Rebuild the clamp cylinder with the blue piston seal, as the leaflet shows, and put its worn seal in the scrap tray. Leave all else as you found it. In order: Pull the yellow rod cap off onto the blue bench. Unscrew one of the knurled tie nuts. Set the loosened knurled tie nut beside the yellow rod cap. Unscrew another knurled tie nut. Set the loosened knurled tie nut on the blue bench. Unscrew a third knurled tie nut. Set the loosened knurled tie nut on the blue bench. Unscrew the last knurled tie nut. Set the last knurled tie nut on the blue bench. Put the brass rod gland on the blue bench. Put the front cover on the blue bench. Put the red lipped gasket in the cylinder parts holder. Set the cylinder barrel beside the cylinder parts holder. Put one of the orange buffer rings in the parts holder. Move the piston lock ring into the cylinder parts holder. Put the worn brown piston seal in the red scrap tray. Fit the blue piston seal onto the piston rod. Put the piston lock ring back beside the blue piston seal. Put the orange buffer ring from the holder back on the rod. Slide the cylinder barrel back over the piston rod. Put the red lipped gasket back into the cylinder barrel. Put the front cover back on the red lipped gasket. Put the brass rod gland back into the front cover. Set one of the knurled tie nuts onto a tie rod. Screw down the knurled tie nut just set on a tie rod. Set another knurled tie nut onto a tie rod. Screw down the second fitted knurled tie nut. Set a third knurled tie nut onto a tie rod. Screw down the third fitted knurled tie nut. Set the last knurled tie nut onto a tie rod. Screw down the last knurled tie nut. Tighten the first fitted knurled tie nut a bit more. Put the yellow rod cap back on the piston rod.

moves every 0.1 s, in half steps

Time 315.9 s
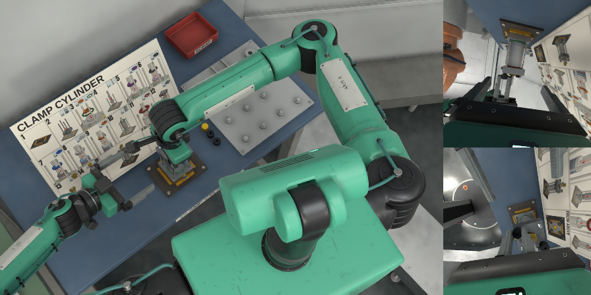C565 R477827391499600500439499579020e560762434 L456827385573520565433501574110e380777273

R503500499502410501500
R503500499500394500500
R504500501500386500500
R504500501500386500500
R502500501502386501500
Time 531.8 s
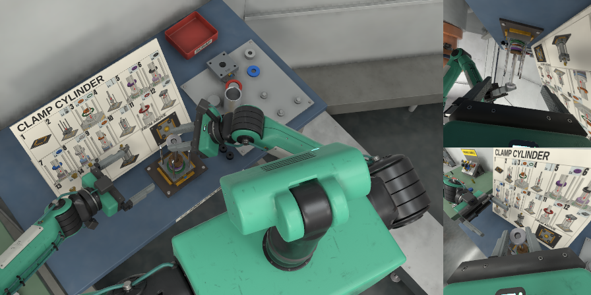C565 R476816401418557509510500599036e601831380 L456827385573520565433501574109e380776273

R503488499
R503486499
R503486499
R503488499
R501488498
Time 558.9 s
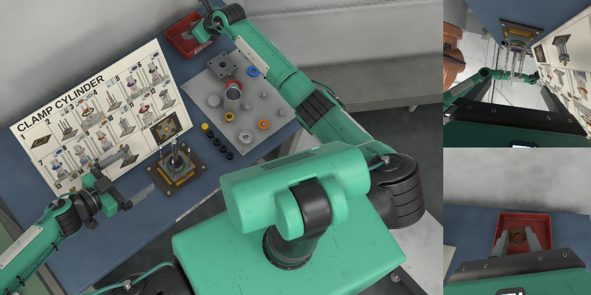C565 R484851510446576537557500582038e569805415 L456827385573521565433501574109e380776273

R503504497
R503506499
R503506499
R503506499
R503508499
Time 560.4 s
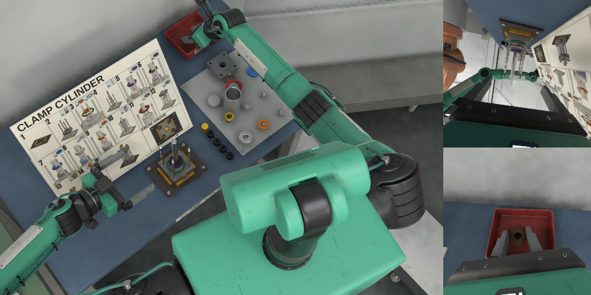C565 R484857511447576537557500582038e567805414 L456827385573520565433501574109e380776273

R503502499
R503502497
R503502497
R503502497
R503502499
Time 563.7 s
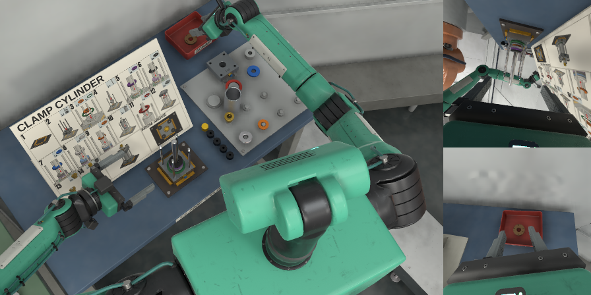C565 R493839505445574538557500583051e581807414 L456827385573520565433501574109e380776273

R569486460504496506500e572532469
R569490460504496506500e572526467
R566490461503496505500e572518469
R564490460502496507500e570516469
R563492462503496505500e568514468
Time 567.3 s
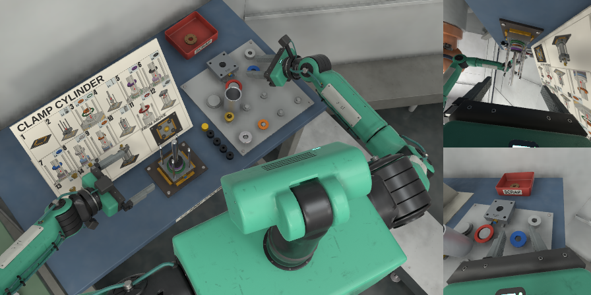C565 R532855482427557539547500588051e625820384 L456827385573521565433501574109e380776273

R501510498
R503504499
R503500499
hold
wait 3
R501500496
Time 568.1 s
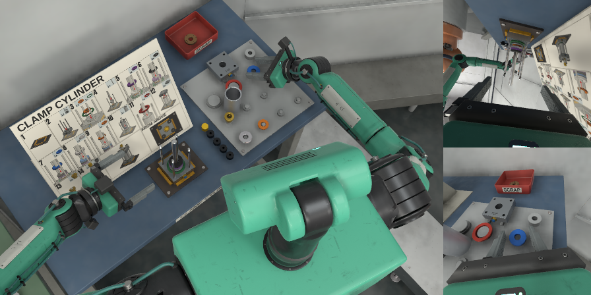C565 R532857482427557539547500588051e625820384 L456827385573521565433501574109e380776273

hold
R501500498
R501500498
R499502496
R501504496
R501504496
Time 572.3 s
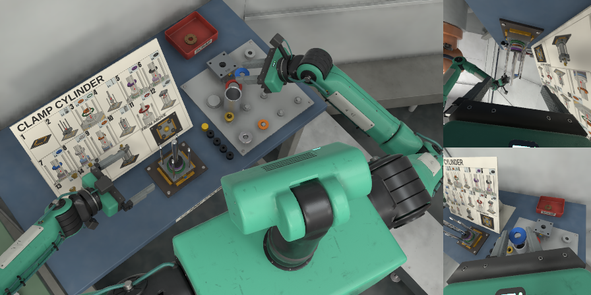C565 R519815449422557527533499594038e634815384 L456827385573521565433501574109e380776273

R461474430499488502500
R457482433499488502500
R455488434500488500500
R455488434500488500500
R455490434500488500500
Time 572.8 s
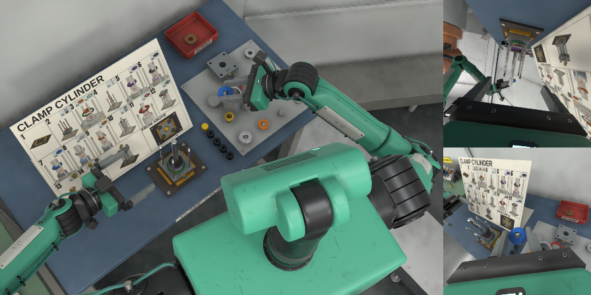C565 R508811432420557519523499597038e628818385 L456827385573521565433501574109e380776273

R453492433500488500500
R453492433500488500500e456522498
R455492432500488500500e453522497
R452490435500488500500
R448490442500490500500
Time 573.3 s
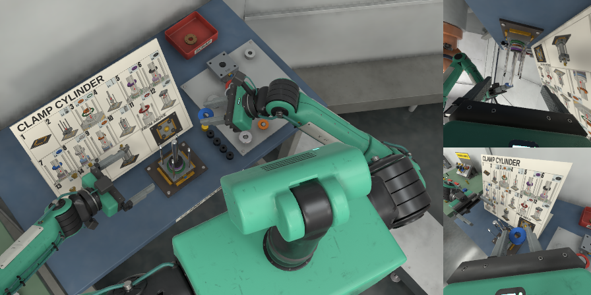C565 R495809414418557511512499599038e617824385 L456827385573521565433501574109e380776273

R440496446
R438504447499498502500
R444506454
R455506464
R469504475
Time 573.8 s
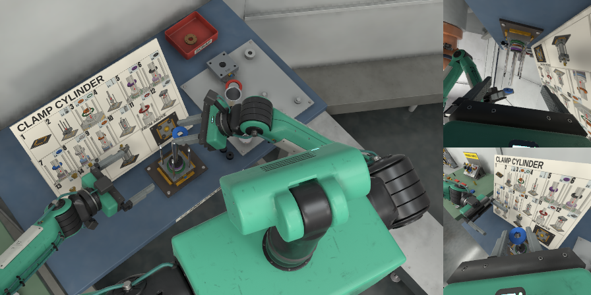C565 R480810402418557508510500600038e601830382 L456827385573520565433501574109e380776273

R482504483
R494502492
hold
R503498499
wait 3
R504498499
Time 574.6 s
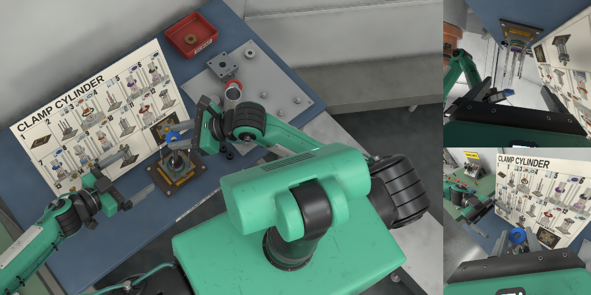C565 R477810400418557508510500600038e598830381 L456827385573520565433501574109e380776273

hold
R504498501
hold
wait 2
R503500499
R503502497
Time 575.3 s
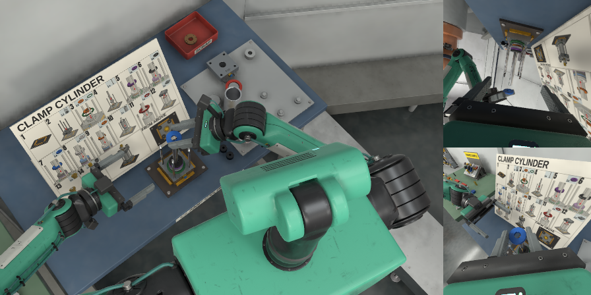C565 R477810400418557508510500600038e598830381 L456827385573520565433501574109e380776273

R503504499
R503506499
R502506501
R504508501
R504506501
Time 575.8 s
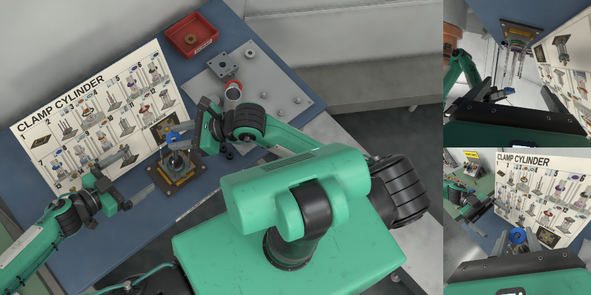C565 R477812400418556508510500600038e599831381 L456827385573520565433501574109e380776273

R502506501
R502504501
hold
hold
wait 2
R502500501
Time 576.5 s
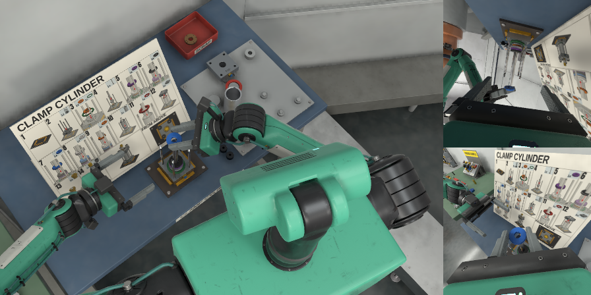C565 R477814400418557508510500600038e600831380 L456827385573520565433501574109e380776273

R502502501501502498500
R502502501
R502500501
R502502501
hold
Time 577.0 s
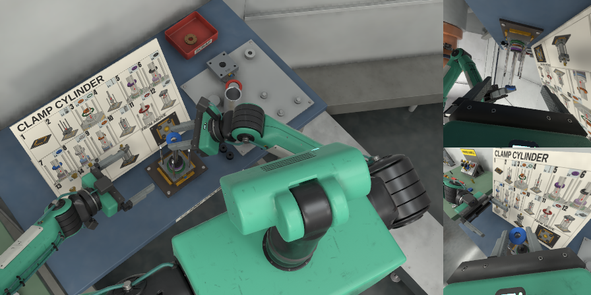C565 R477814401419557509511499599038e600831380 L456827385573520565433501574109e380776273

R504502499
hold
R503502499
hold
R503502499
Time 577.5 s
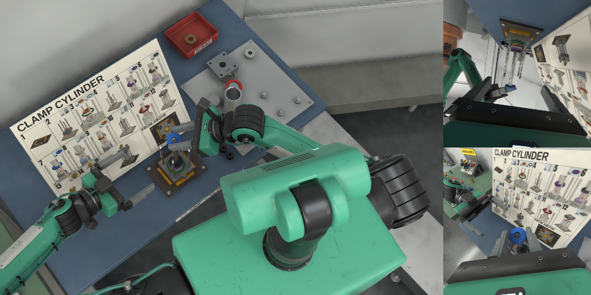C565 R477815401419557509511499599038e600831380 L456827385573520565433501574109e380776273

hold
R503502499
R503502499
R504502499
R504502499
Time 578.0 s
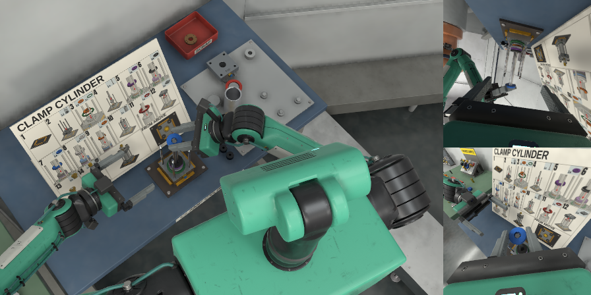C565 R477816401418557509511499599038e601831379 L456827385573520565433501574109e380776273

hold
R501502498
R501502498
R503504499
R504504499
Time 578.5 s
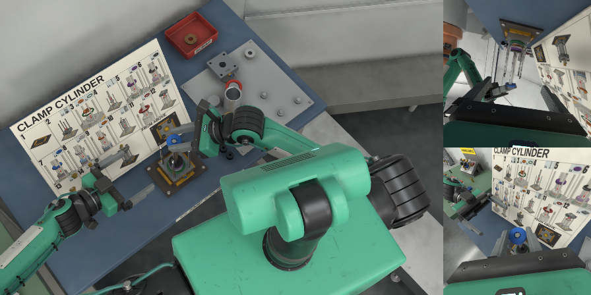C565 R477817401419557509511499599038e601831379 L456827385573520565433501574109e380776273

R505504497
R503502499
R503502499
R503502499
R503502499
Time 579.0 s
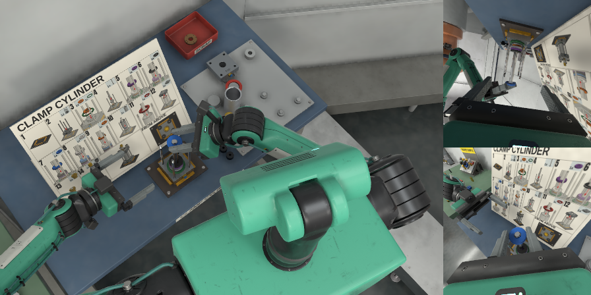C565 R477818401419557509511499599038e602831378 L456827385573520565433501574109e380776273

hold
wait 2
R503500499
R503504499
R503510499
R503510499
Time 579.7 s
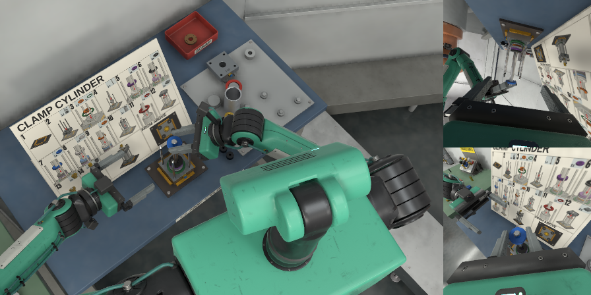C565 R477820401419557509511500599038e602831378 L456827385573520565433501574109e380776273

R503510499
R502510501
R502510501
R503508499
R503508499
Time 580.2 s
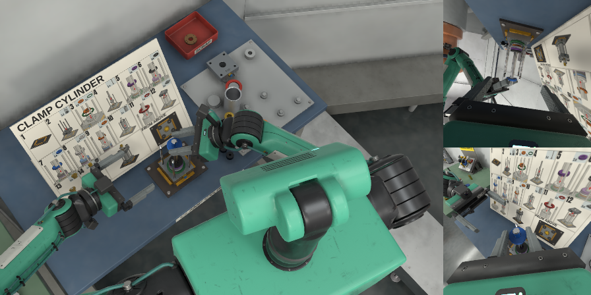C565 R477823401419557509511499599038e603832377 L456827385573520565433501574109e380776273

R502510501
R502512501
R501512498
R501510496
R503508497
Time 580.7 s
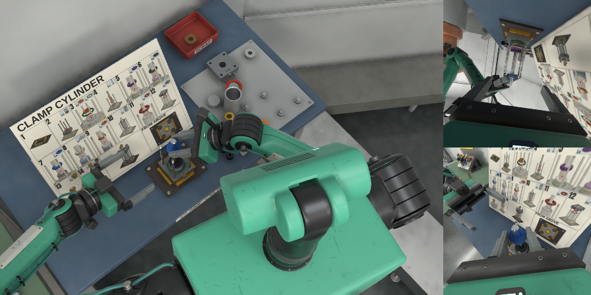C565 R476826401419557509511499599038e604832375 L456827385573520565433501574109e380776273

R503508499
R502510501
R502510501
R502510501
R502510501
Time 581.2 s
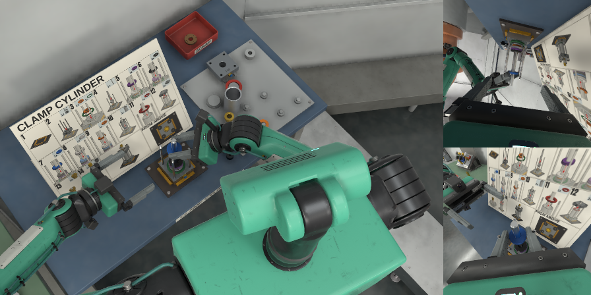C565 R476829401419557509511499599038e605832374 L456827385573520565433501574109e380776273

R504510499
R505510497
R504508499
R502508501
R502508501
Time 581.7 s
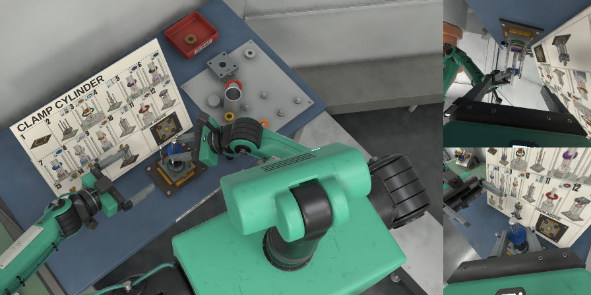C565 R477832401419557509511499599038e606832373 L456827385573520565433501574109e380776273

R503510499
R503508497
R503508497
R503508499
R501510498
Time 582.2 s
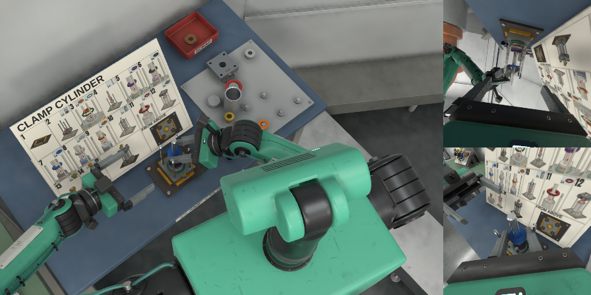C565 R477834401419557509511499599038e607832372 L456827385573520565433501574109e380776273

R501510498499498502500
R503510499
R504510501
R503510499
R503510499
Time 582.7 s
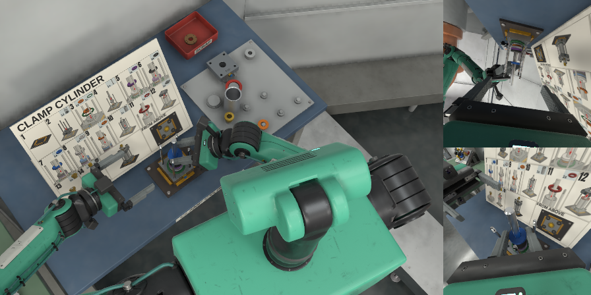C565 R477838401418557508510500600038e608832372 L456827385573520565433501574109e380776273

R501508498
R503508499
R502510501
R502510501
R501510498
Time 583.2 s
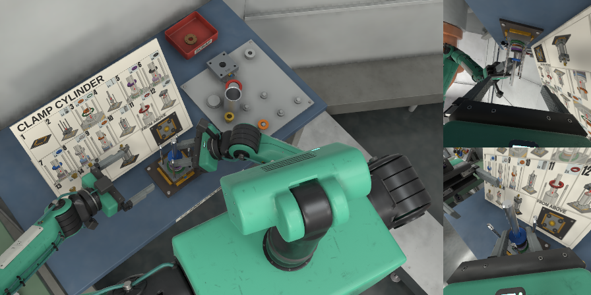C565 R476840401418557508510500600038e608833371 L456827385573520565433501574109e380776273

R503510499
R503510499
R503510499
R503508499
hold
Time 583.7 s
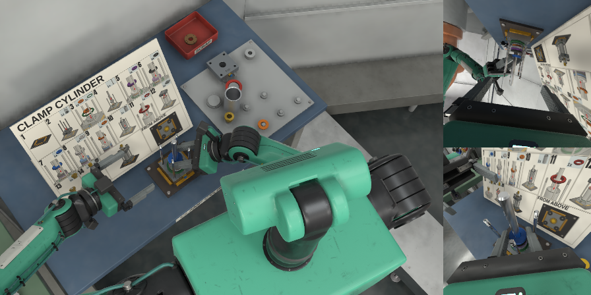C565 R477843401418557508510500600038e609833370 L456827385573520565433501574109e380776273

R502502501
R502504501
hold
R503502499
hold
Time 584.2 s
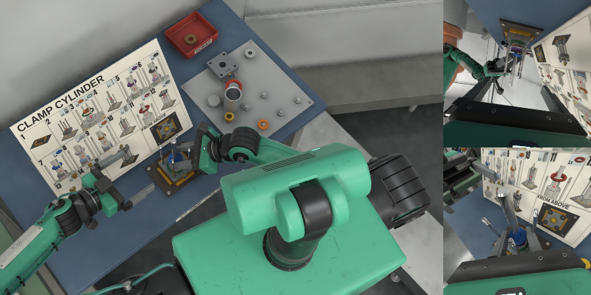C565 R476844401418557508510500600038e609833370 L456827385573520565433501574109e380776273

R503500499
R503500499
R503502499
hold
R502502501
hold
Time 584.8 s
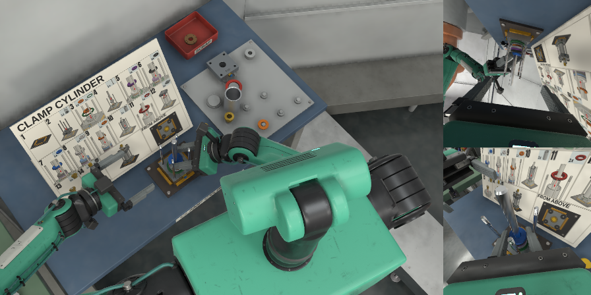C565 R477845401418557508510500600038e609833370 L456827385573520565433501574109e380776273

R503500499
R503500499
hold
hold
hold
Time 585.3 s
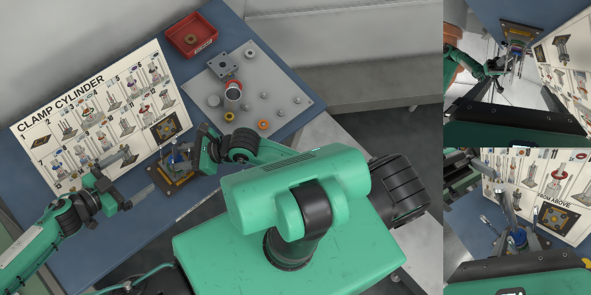C565 R477845401418557508510500600038e609833370 L456827385573520565433501574109e380776273

R501498498500500500515
R503500499500500500505
R503500499
hold
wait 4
R511496498
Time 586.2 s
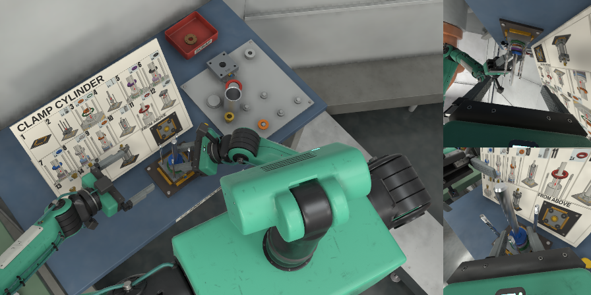C565 R477846401418557508510500600043e609833370 L456827385573520565433501574109e380776273

R520496496
R531494496
R537490496502500501504
R544488496
R551490494
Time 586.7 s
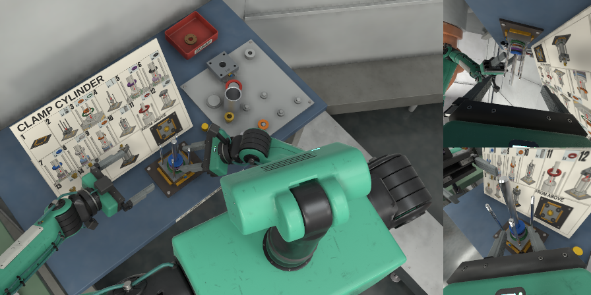C565 R484844400418557509510499600047e617831369 L456827385573520565433501574109e380776273

R556490498
R556492502500502500500
R553494512500506500500
R548496520500510500500
R545500528500514500500
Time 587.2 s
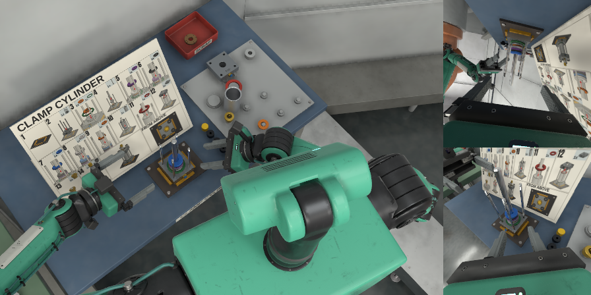C565 R498842402419557512514499599047e630825367 L456827385573521565433501574109e380776273

R545502534500516500500
R545500536499518502500
R543500534500516500500
R543500534500516500500
R545500536502516501500
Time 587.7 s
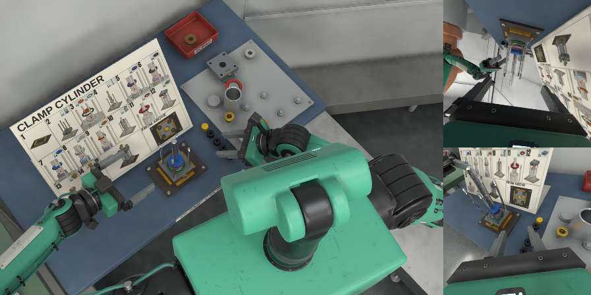C565 R509843412421557523528500596047e638822362 L456827385573521565433501574109e380776273

R547502537500516500500
R547502537500516500500
R544502538500518500500
R543506536500518500500
R538516530500516500500
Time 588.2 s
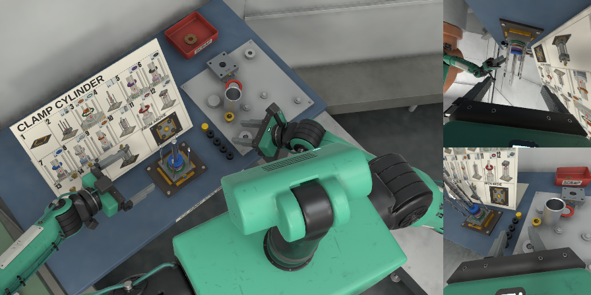C565 R521844422425557535542500591047e643820357 L456827385573521565433501574109e380776273

R535530522502510501500
R519536513502506501500
R505536504
R500528500
R502518501
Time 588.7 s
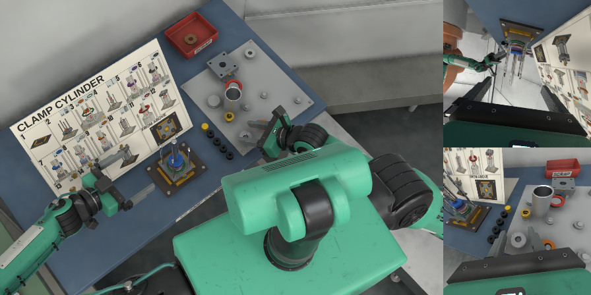C565 R525852426427556539547500588047e644820354 L456827385573521565433501574109e380776273

R502508501
hold
hold
R501498498
hold
hold
R501498498
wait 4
R501500498
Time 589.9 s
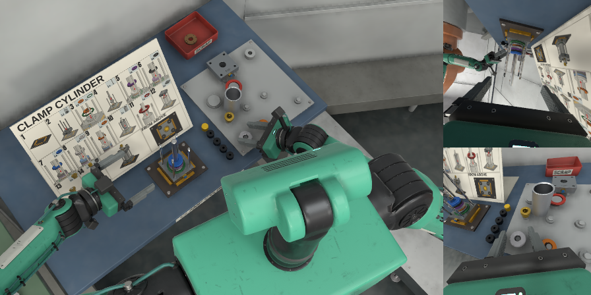C565 R525853426427556539547499588047e643820354 L456827385573521565433501574109e380776273

R501502498
R501502496
R503504497
R501504498
R501506498
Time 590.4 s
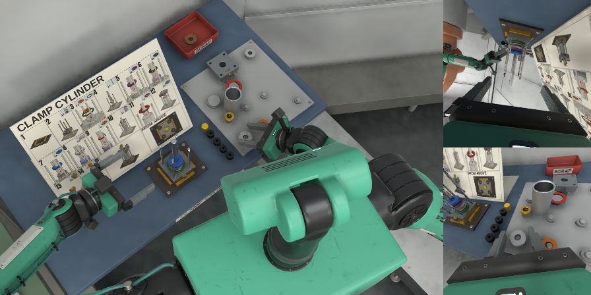C565 R525855425427556539547499588047e643820353 L456827385573521565433501574109e380776273

R501504498
R503504499
R503504499
hold
R503502499
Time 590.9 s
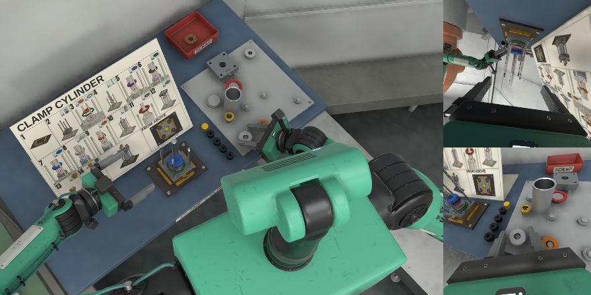C565 R525856425427556539547499588047e643821353 L456827385573521565433501574109e380776273

R503502499
hold
R503500499
hold
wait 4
R501500498501498498500
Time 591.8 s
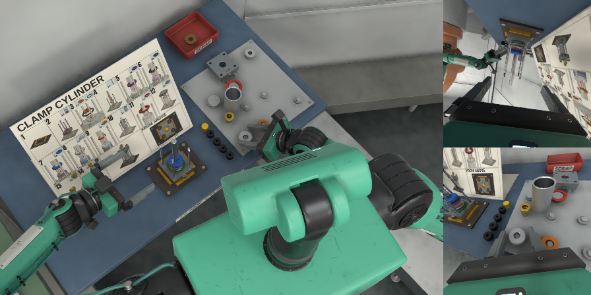C565 R525856425427556539547499588047e643820353 L456827385573521565433501574109e380776273

R499500497
R499500497
R499500497
hold
R501500498
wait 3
R501498498498500499460
